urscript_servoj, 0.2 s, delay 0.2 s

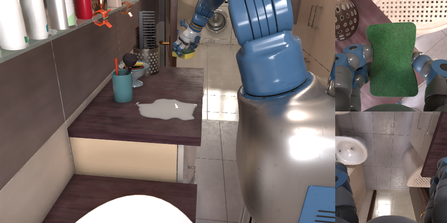R joints -28 34 10 84 -22 76 -46, 446 40 1266, 0 0 -100, 0 100 0, 115, tips 0 -72 116, 15 70 117, -15 70 117. L joints -3 76 -44 44 1 43 134, 695 372 1000, 26 39 -88, 76 -65 -6, 45, tips 0 34 116, 15 -33 118, -16 -34 118. Torso joints 316. Camera -614 287 1329, 89 11 -44, 12 -99 0
servoj([-0.4844, 0.5888, 0.1671, 1.4704, -0.3845, 1.3240, -0.7981]) # right
rq_move(0) # right
set_thumb([0.000, -0.072, 0.116]) # right
set_index([0.015, 0.070, 0.117]) # right
set_middle([-0.015, 0.070, 0.117]) # right
servoj([-0.0522, 1.3229, -0.7639, 0.7733, 0.0107, 0.7452, 2.3352]) # left
rq_move(154) # left
set_thumb([0.000, 0.034, 0.116]) # left
set_index([0.015, -0.033, 0.118]) # left
set_middle([-0.016, -0.034, 0.118]) # left
set_torso([0.316])

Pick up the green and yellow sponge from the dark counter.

servoj([-0.4826, 0.5911, 0.1635, 1.4813, -0.3851, 1.3109, -0.7980]) # right
servoj([-0.0477, 1.3339, -0.7646, 0.7654, 0.0130, 0.7409, 2.3374]) # left
rq_move(187) # left
set_thumb([0.000, 0.032, 0.115]) # left
set_index([0.015, -0.031, 0.118]) # left
set_middle([-0.016, -0.031, 0.117]) # left
set_torso([0.358])
